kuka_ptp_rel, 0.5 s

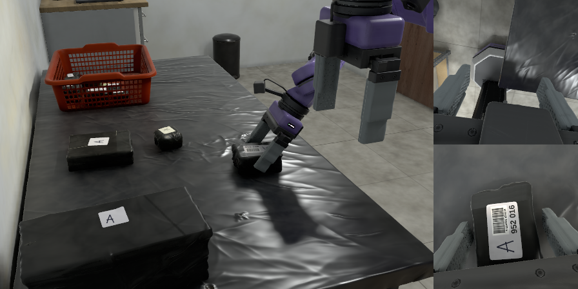R joints 79 99 72 131 24 54 49, 435 -405 31, 56 -9 -82, -16 -99 0, 94. L joints 147 -2 42 81 4 -86 69, 488 -7 292, 0 0 -100, 0 -100 0, 94. Torso joints 679. Camera 788 421 501, -27 -85 -44, -95 30 -1

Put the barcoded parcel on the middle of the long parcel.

R: PTP_REL {A1 0.03, A2 -0.17, A3 -0.17, A4 -0.20, A5 -0.11, A6 -0.13, A7 0.17}
R: GRIP(54.0)
L: PTP_REL {A1 -0.02, A2 -0.03, A3 0.00, A4 -0.05, A5 0.01, A6 -0.03, A7 0.01}
